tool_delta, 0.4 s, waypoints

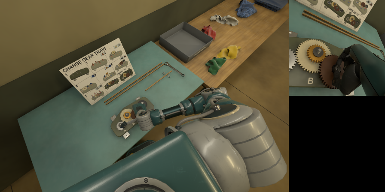R -48 705 220, -2 100 -1, -32 0 95, 4, tips 14 34 107, 19 61 108, 7 45 63, -10 43 56, -22 42 51. Base. Camera 1615, 0 90 45, 100 0 0

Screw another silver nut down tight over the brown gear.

R498500500500499504501t500499500i500501500m500500500r500500500l501499501 B500500500
